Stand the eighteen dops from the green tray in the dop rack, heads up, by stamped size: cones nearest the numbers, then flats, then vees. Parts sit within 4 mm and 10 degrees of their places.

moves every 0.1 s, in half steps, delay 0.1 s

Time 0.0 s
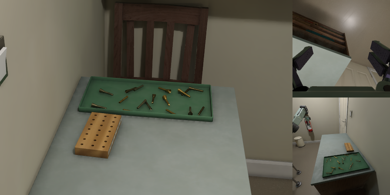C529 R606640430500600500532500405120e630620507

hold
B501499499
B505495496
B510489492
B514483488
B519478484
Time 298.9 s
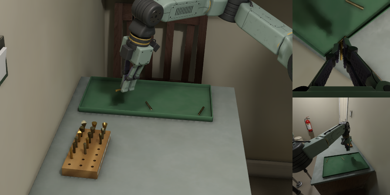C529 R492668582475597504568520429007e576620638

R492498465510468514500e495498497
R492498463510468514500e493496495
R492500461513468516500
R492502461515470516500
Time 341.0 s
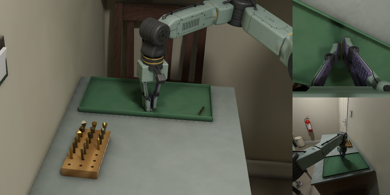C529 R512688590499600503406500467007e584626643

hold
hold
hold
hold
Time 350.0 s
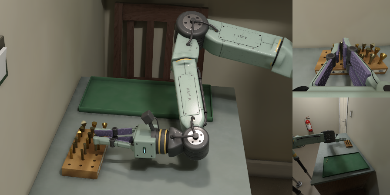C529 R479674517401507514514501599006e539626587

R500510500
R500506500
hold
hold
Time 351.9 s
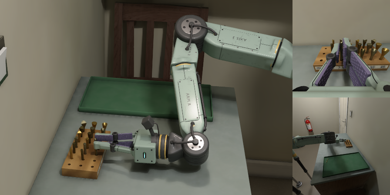C529 R479677517401507514514501599006e538628587

hold
R500498500
hold
hold
R500504500
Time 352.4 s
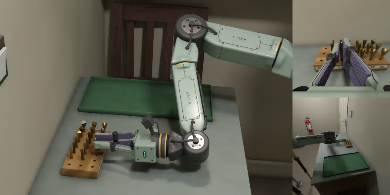C529 R479677517401507514514501599006e538628587

R500508498
R502508498
hold
hold
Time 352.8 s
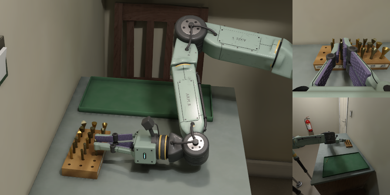C529 R479678517401507514514501599006e538629587

hold
R498506500
R496512501
R498510500
hold
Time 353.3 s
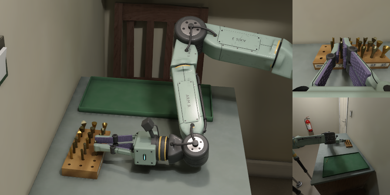C529 R479679517401507514514501599006e538630587

hold
hold
hold
R500500502500500500514
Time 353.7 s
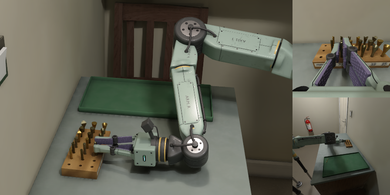C529 R479680517401507513514501599006e538630587

R500500502500500500505
hold
hold
hold
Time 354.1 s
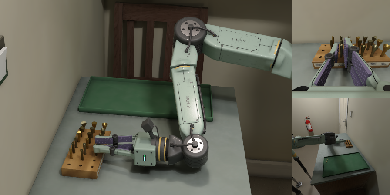C529 R479680517401507513514501599011e538630587

hold
R506500499
R518498497
R526484496
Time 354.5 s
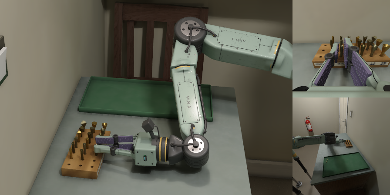C529 R480679517401507513513501599011e538630587

R524466496e502476498
R516464497
R508480497
hold
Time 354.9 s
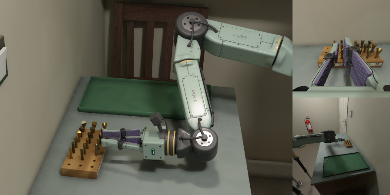C529 R484674516401507513513501599011e538626587

hold
hold
R502480500497498496504
R502460500496498490500
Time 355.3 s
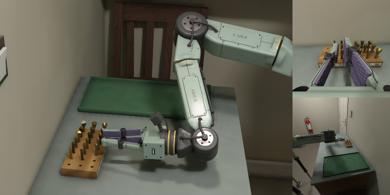C529 R484672516401509513513501599011e539625588

R502450500492496479500
R502458500487492470500
R509472507486490466500
R517488515486492466500
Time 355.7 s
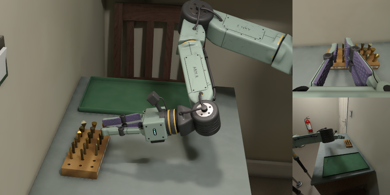C529 R485664516404529507509507599015e544618598

R524500524486492466500
R527504530487494468503
R525502526482500475500e531502552
R519500519473508482497e523514541
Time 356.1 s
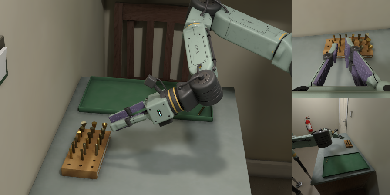C529 R491664522413550499509517598019e551617611

R512502514469514487500
R512502514469516487500
R512502514469518487500
R512500514469518487500
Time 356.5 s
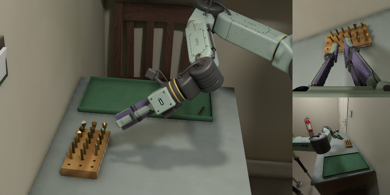C529 R494664525419558496522537590013e553624617

R512500514469518487500
R515502516472520488500
R517502517474522488500
R515502518473522486500
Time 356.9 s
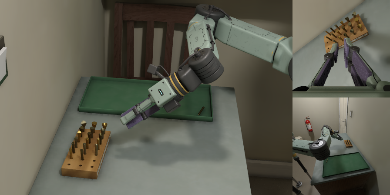C529 R497664528424564495539553576013e555631621

R515502518473522486500
R517502517473522486500
R517500517473522486500
R517500519473524486500
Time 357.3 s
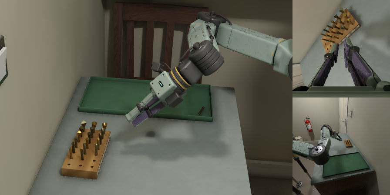C529 R501664532429571493556561556013e558637624

R517500519475524486500
R517500517477524485500e510516511
R517502517477526484500e508514509
R517502519477526484500
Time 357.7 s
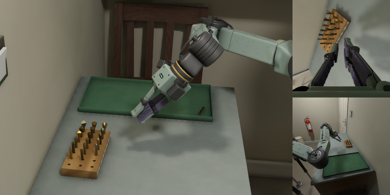C529 R504664536436576492571563533013e560642627

R517502519479528485500
R519498519479528485500
R522502521481528485500
R520504523481528485500
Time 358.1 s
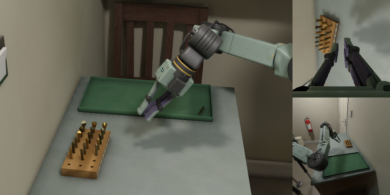C529 R509665540443582492582557507013e562646628

R520504521481528485500e517488515
R520502521483530485500e520474521
R520500523483530485500e519476519
R520502523483530485500e522476521
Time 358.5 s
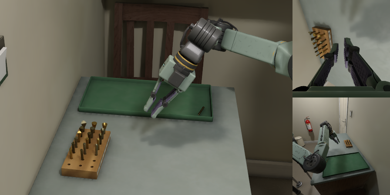C529 R513665545451587492586547482013e566643632

R520502523486530486500e519480517
R519498519488530486500e512486512
R519500519487532484500e519474515
R518498521487534484500
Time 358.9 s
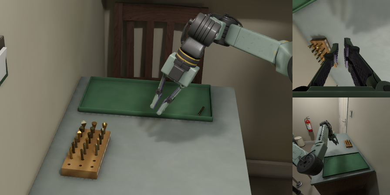C529 R517665550459591493584534457013e570639635

R522498523488532486500
R522502521488532486500
R520500521490534486500
R522500521492534487500e530448519
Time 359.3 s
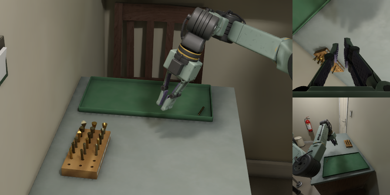C529 R522665554467594494573521435013e572639637

R522500523492534487500e533440519
R522500525492534487500e524474512
R520502523492534487500
R520502521494534487500
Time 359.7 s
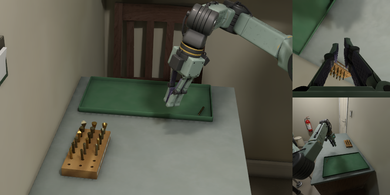C529 R527665559474596496555511417013e578632641

R521500519494534487500e517480507
R519500519496536488500e528454512
R520500521496536488500e525456506
R520496521496536488500e519476507
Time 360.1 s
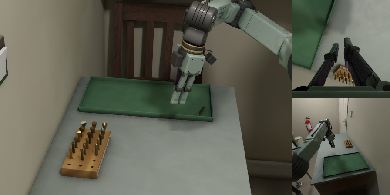C529 R531665563482598498532504405013e583625643

R517498519496536488500e515488506
R517502519498536490500e515490506
R520504521498536490500e517490505
R520502521498536490500
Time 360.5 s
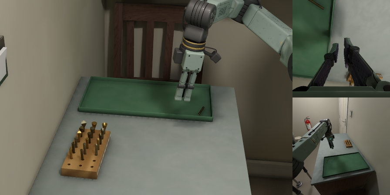C529 R535665568489599499506500400013e587623644

R520500521498538490500
R518498521501536492500
R517498519501536492500
R517500517501538492500
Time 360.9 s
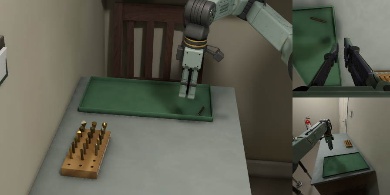C529 R539665572495600501478500402013e591620646

R517502515501536494500
R515502516503534493500e516482501
R510502511501522496500e512484500
hold
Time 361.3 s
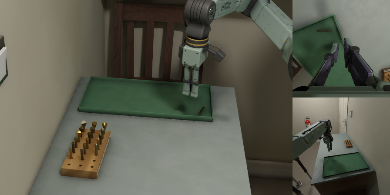C529 R542666575500600503456503410013e594617646

hold
hold
R507502505500516500500
R512502512500532500500
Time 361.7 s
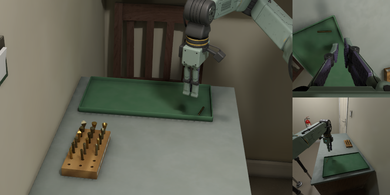C529 R543666575500600503452502412013e595617646

R515504518500536500500
R515504516500536500500
R512504514500538500500
R510504514500538500500
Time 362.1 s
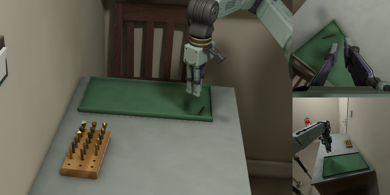C529 R546667579501600503430502429013e601615648

R510506513500538500500
R510508511502536502500e524482500
R510508511502536502500e524480500
R510506509500538502500
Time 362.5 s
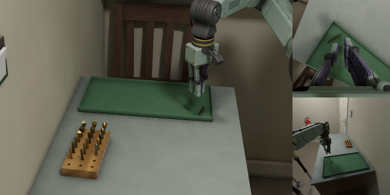C529 R548668581501600503413502451013e606612648

R510508509500538500500
R508510509500536500500
R505510507500536502500
R505512505500538502500
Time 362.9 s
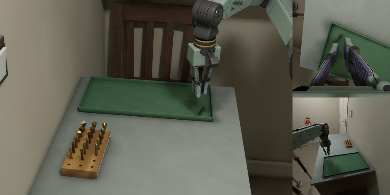C529 R550670583501600503403502478013e610610648

R505512505500538502500
R505512505500538502500
R505510505500536500500e513484496
R505512503500536500500e512482496
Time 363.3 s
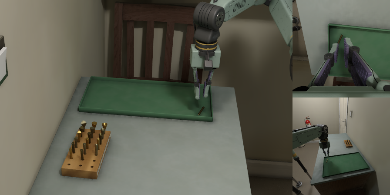C529 R551673584501600503400501506013e612608648

R502514502500538502500
R500516500500536502500
R500522500500534500500
R500530502500530500500
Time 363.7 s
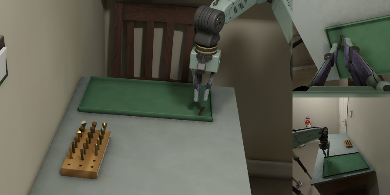C529 R551677584501600503406500533013e613606647

R500536500500516502500
R502538498
R502526498
R500508500500500500500
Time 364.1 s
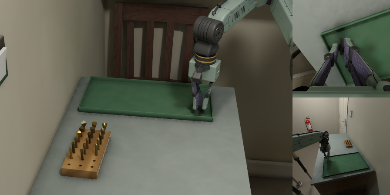C529 R551684584501600503408500540013e612608648

R500500500
hold
R500502500
R500512498
R498522498
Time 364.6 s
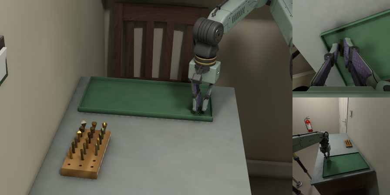C529 R551685584501600503408499540013e611608648

R498522498
R498516500
hold
hold
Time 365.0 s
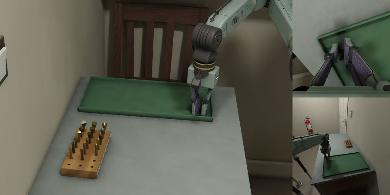C529 R551688584501600503408499540013e610610648

hold
hold
R500504502
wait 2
R502504502500500500487
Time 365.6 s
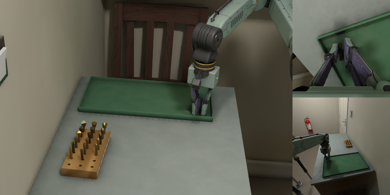C529 R551688584501600503408499540013e610610648

hold
hold
R502502502
hold
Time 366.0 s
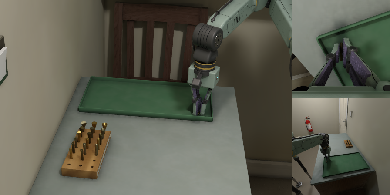C529 R551688584500600503408499540006e611610648

hold
hold
hold
hold
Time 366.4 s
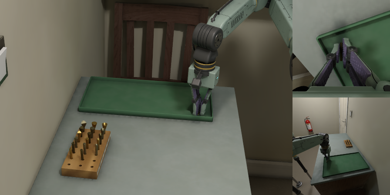C529 R551688584500600503408499540006e611610648

hold
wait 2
R500476500e503482495
R500452502502498498500e511472492
R500446502500486498500e511480494
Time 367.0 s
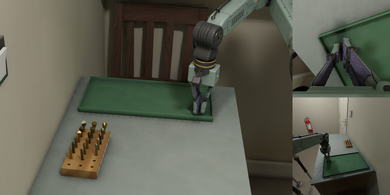C529 R551683585501600503408499539006e612607647

R500460500500474498500
R498470500500468500500
R500480500500464498500
R498482498500462498500
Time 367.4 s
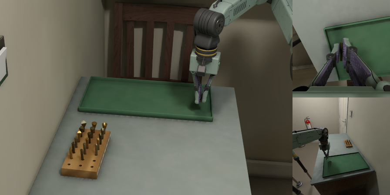C529 R551676585501600503402500517006e613607648

R495484497500462498500
R495484497500462498500
R495484495500462500500
R495486493500462500500
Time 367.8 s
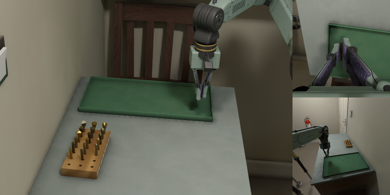C529 R550672584501600503401501489006e611609648

R494488491500462498500
R492486491500462498500
R492486491500462498500e483504497
R492488491500464498500e483502497
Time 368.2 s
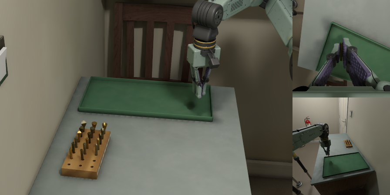C529 R549670582501600503408502461006e607611648

R490488489500464498500
R488490488500462500500
R488494490500462500500
R488494488500462498500
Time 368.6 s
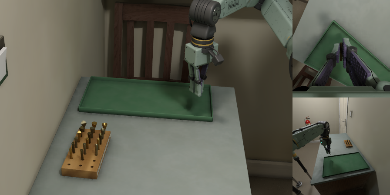C529 R546667580501600503422503437006e603613648

R488494488500464498500
R488492486500462500500
R485492484500462500500
R485496482500462500500e472506492
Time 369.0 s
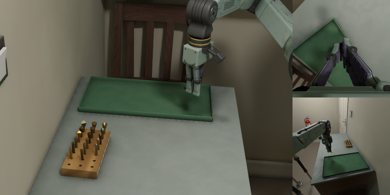C529 R544666577501600503443503418006e597616647

R483498481498462500500e474506492
R481498483499464504500
R481500483499464506500
R483500485499464506500
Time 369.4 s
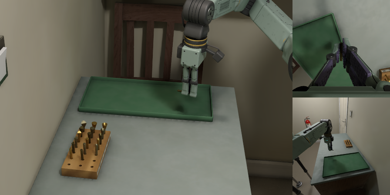C529 R540666573498600502468502405006e591618645

R483500485499466506500
R490500489499478506500
R497500496
hold
